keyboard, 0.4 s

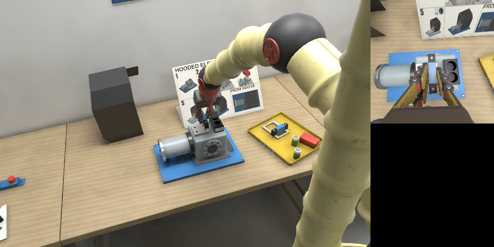R 8 756 942, -11 90 42, 97 1 24, 17. Base. Camera 969, -6 64 77, 100 9 0

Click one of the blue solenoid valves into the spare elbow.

> f9 w1 q1 x9
